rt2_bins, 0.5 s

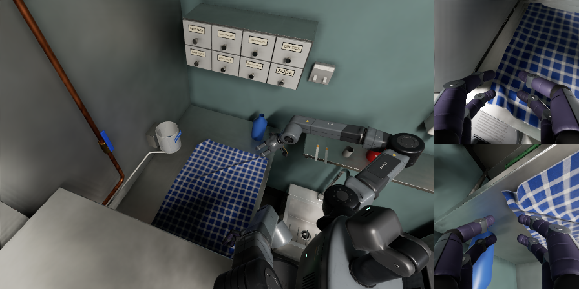R 386 -627 62, 41 -23 -88, 50 87 0, 44, tips 22 -32 176, 22 32 176, -22 31 176, -22 -31 176. L 391 -21 61, 56 25 -79, 38 -92 -2, 44, tips 22 32 176, 22 -31 176, -22 -32 176, -22 32 176. Camera 364 235 1078, 22 -60 -77, -93 -36 1

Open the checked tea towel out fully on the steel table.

0 160 135 134 124 141 160 190 128 130 129 128 126 128 128 127 128 128 129 128 128 128 128 128 128 128 180 128 128 128 128 128 128 128 128 128 128 128 128
